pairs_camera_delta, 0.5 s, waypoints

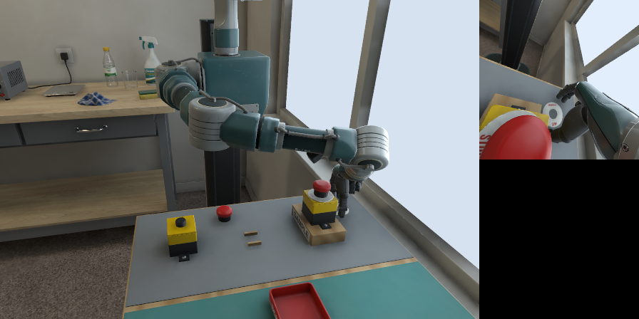R 251 109 789, 1 90 43, 11 -43 90, 68, tips 15 5 124, 24 89 126, 6 88 125, -10 41 66, -21 39 60. Base. Camera 465, 0 -90 -44

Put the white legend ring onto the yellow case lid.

position x=+0 y=+7 z=+3 rotation rx=-0.6 ry=+0.0 rz=+0.2 grip=-1 thumb thumb_x=+0 thumb_y=+0 thumb_z=+1 index index_x=+0 index_y=-1 index_z=-1 middle middle_x=+0 middle_y=+1 middle_z=-1 ring ring_x=+0 ring_y=+0 ring_z=-1 little little_x=+0 little_y=+0 little_z=+0 | base forward=+0 left=+0 turn_left=+0.0
